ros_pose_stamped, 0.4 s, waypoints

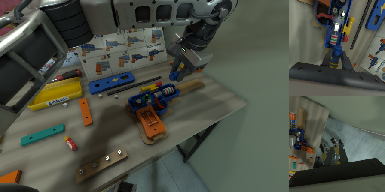R 322 -269 287, 0 0 -100, -26 -97 0, 15. L 477 -22 90, 19 17 -97, 75 61 26, 29. Base. Head 12 45. Camera 119 17 326, 69 15 -71, 21 -98 0
right_pose: {position: {x: 0.3217, y: -0.2694, z: 0.2870}, orientation: {x: 0.991, y: -0.132, z: 0.000, w: 0.001}}
right_gripper: {position: 0.0153}
left_pose: {position: {x: 0.4772, y: -0.0219, z: 0.0900}, orientation: {x: 0.424, y: 0.896, z: 0.119, w: 0.052}}
left_gripper: {position: 0.0286}
base: {forward: 0.0000, left: 0.0000, turn_left: 0.000}
head: {pan: 0.211, tilt: 0.785}

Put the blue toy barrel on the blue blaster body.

right_pose: {position: {x: 0.3219, y: -0.2692, z: 0.2868}, orientation: {x: 0.991, y: -0.132, z: 0.000, w: 0.000}}
left_pose: {position: {x: 0.4905, y: -0.0426, z: 0.0514}, orientation: {x: 0.425, y: 0.896, z: 0.119, w: 0.055}}
left_gripper: {position: 0.0228}
